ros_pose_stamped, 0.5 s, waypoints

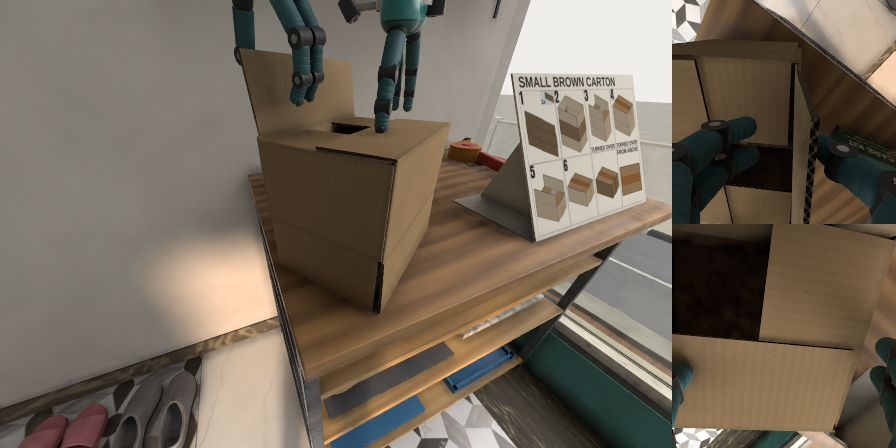R 571 -109 217, 8 -4 -100, 90 -42 9, 126, tips 0 -76 144, 12 74 146, -12 73 147. L 525 41 244, 5 -16 -99, 62 78 -10, 37, tips 0 27 145, 12 -28 147, -12 -26 146. Base. Head -3 32. Camera 197 -5 255, 85 -4 -53, -5 -100 0
right_pose: {position: {x: 0.5711, y: -0.1091, z: 0.2174}, orientation: {x: 0.843, y: 0.536, z: 0.022, w: 0.037}}
right_gripper: {position: 0.1261}
right_thumb: {thumb_x: 0.0000, thumb_y: -0.0760, thumb_z: 0.1436}
right_index: {index_x: 0.0115, index_y: 0.0739, index_z: 0.1464}
right_middle: {middle_x: -0.0115, middle_y: 0.0727, middle_z: 0.1469}
left_pose: {position: {x: 0.5251, y: 0.0409, z: 0.2441}, orientation: {x: 0.327, y: 0.941, z: -0.071, w: 0.049}}
left_gripper: {position: 0.0370}
left_thumb: {thumb_x: 0.0000, thumb_y: 0.0273, thumb_z: 0.1454}
left_index: {index_x: 0.0115, index_y: -0.0278, index_z: 0.1466}
left_middle: {middle_x: -0.0115, middle_y: -0.0258, middle_z: 0.1464}
base: {forward: 0.0000, left: 0.0000, turn_left: 0.000}
head: {pan: -0.052, tilt: 0.558}

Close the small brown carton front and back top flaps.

right_pose: {position: {x: 0.5720, y: -0.1100, z: 0.2127}, orientation: {x: 0.843, y: 0.535, z: 0.031, w: 0.050}}
right_gripper: {position: 0.1178}
right_thumb: {thumb_x: 0.0000, thumb_y: -0.0696, thumb_z: 0.1455}
right_index: {index_x: 0.0115, index_y: 0.0736, index_z: 0.1465}
right_middle: {middle_x: -0.0115, middle_y: 0.0723, middle_z: 0.1470}
left_pose: {position: {x: 0.5187, y: 0.0456, z: 0.2725}, orientation: {x: 0.289, y: 0.953, z: -0.069, w: 0.053}}
left_gripper: {position: 0.0368}
left_thumb: {thumb_x: 0.0000, thumb_y: 0.0276, thumb_z: 0.1453}
left_index: {index_x: 0.0115, index_y: -0.0269, index_z: 0.1467}
left_middle: {middle_x: -0.0115, middle_y: -0.0249, middle_z: 0.1462}
base: {forward: 0.0000, left: -0.0002, turn_left: 0.000}
